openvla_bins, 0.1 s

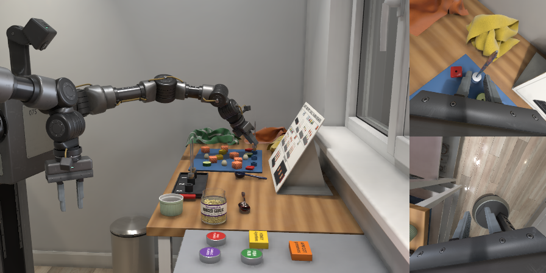R -345 177 1125, 0 98 21, -89 10 -45, 32. L 222 23 1986, 57 68 46, 47 18 -86, 28. Base. Camera 511, 0 -98 -21

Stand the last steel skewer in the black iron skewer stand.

128 128 128 128 128 128 75 128 128 128 128 128 128 64 128 128 128
